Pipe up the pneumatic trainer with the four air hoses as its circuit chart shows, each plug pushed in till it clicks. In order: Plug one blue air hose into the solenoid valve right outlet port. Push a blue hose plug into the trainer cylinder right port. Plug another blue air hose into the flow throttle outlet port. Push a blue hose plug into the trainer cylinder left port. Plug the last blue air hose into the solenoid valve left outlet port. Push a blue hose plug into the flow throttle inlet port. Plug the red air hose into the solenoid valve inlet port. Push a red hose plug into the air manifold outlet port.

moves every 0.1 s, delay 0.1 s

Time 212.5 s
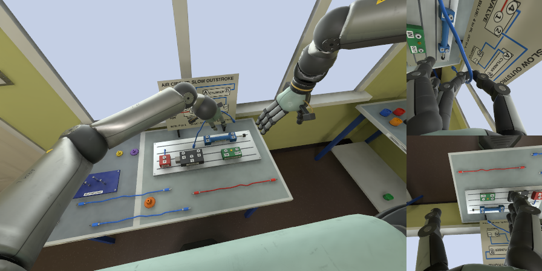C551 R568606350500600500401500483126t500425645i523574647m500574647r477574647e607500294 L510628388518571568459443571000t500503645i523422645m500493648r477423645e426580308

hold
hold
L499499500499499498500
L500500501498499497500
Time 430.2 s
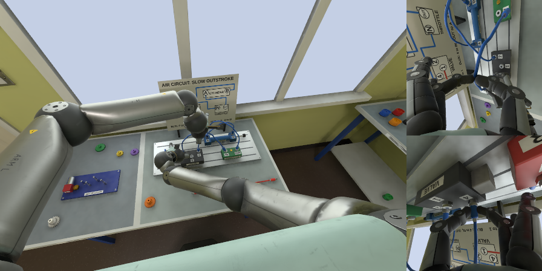C551 R470692375523573564406498535007t500487643i523589640m500511645r477581644e524619292 L496645374506585553489553416001t500511629i523418643m500493631r477418643e423565312

hold
L499499501
hold
hold
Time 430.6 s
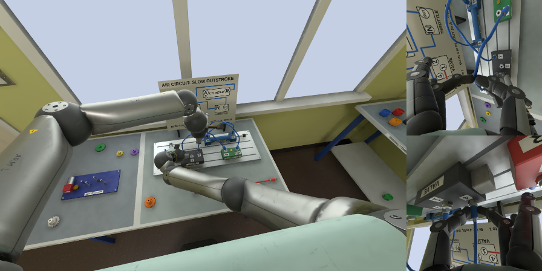C551 R470692375523573564406498535007t500487643i523589640m500511645r477581644e524619292 L496645374506585553489553416001t500511629i523418643m500493631r477418643e423565312

hold
L499500500
hold
hold
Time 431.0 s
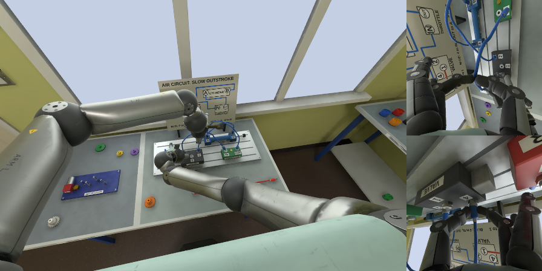C551 R471692375523573564406498535007t500487643i523589640m500511645r477581644e524619292 L496645375506585553489553416001t500511629i523418643m500493631r477418643e423565312

hold
R501506498
R501503498
R501500498
R501497498
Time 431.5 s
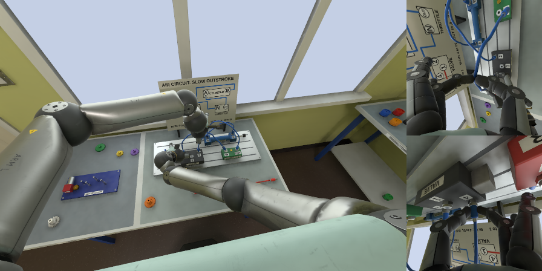C551 R471692375523574564406499535007t500487643i523589640m500511645r477581644e525619292 L496645374506585553489553416001t500511629i523418643m500493631r477418643e423565312

R501496498
R501495498
hold
hold
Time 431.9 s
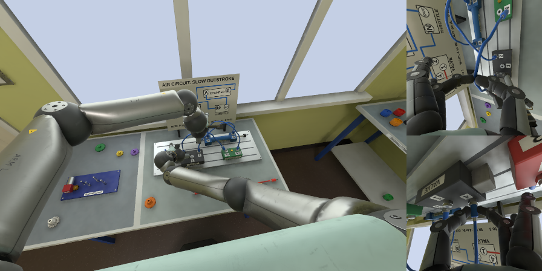C551 R471691374523574563406499534007t500487644i523589640m500511645r477581644e527619291 L496645374506585553489553416001t500511629i523418643m500493631r477418643e424565311

hold
hold
hold
hold
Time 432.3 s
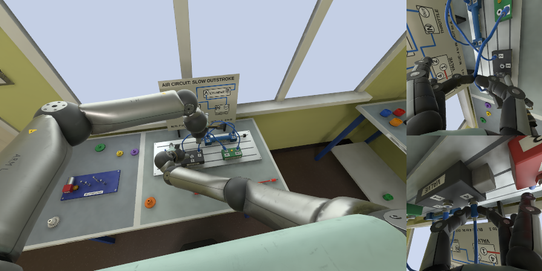C551 R471691373523574563406499534007t500487644i523589640m500511645r477581644e527619291 L496645373506585553489553416001t500511629i523418643m500493631r477418643e424565311

hold
hold
hold
hold
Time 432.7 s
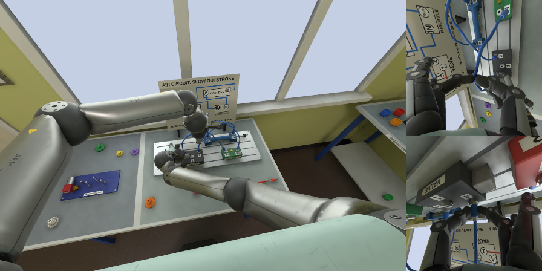C551 R471691373523574563406499534007t500487644i523589640m500511645r477581644e527619291 L496645373506585553489553416001t500511629i523418643m500493631r477418643e424565311

hold
hold
hold
hold
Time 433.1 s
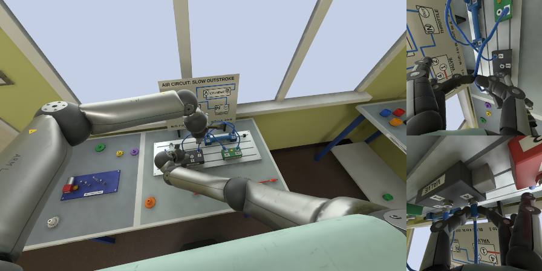C551 R471691373523574564406499534007t500487644i523589640m500511645r477581644e527619291 L496645373506585553489553416001t500511629i523418643m500493631r477418643e424565311

hold
hold
hold
hold
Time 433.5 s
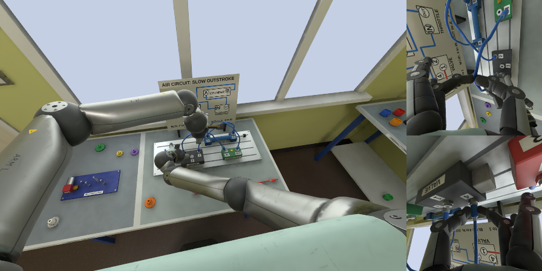C551 R471691373523574564406499534007t500487644i523589640m500511645r477581644e527619291 L496645373506585553489553416001t500511629i523418643m500493631r477418643e424565311

R501497499t500520490m500468481r500499500
R501498499t500507497m500488495
Rt500499500m500500501r500501500
R501499499m500501500r500501500
